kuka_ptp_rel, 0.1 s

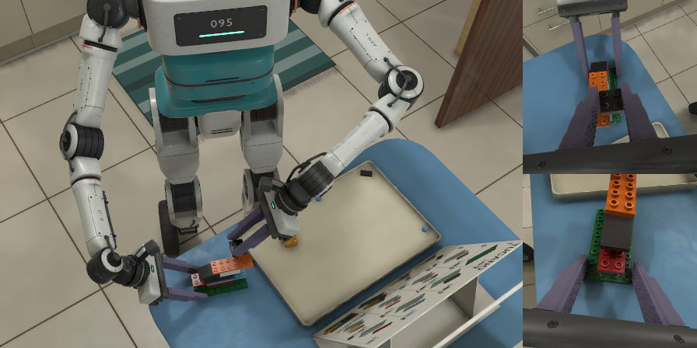R joints 45 21 -34 48 -94 82 -92, 549 -124 17, -5 73 -68, 100 7 0, 62. L joints 73 30 -87 85 -79 49 -38, 520 -26 133, 7 -66 -75, -99 -11 0, 30. Torso joints 399. Base. Camera 1241 -133 1462, -56 12 -82, 18 98 3

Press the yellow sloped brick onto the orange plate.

R: GRIP(52.5)
L: PTP_REL {A1 0.31, A2 -3.30, A3 0.24, A4 -3.79, A5 0.41, A6 0.87, A7 -1.23}
L: GRIP(0.0)
